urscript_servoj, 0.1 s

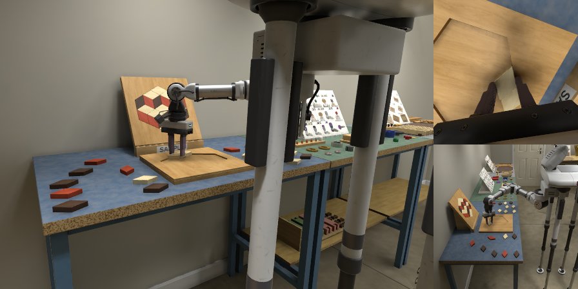R joints 49 98 -90 108 -83 87 -62, 718 41 38, 0 0 -100, 86 51 1, 37. Torso joints 626. Base. Camera -232 492 300, 81 -54 -21, -55 -84 2
servoj([0.8634, 1.7056, -1.5790, 1.8863, -1.4462, 1.5162, -1.0824])
rq_move(169)
set_torso([0.626])
set_base([0.000, 0.000, 0.0000])

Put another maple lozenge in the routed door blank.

servoj([0.8632, 1.7013, -1.5854, 1.8874, -1.4521, 1.5108, -1.0815])
rq_move(192)
set_base([0.000, 0.000, 0.0001])
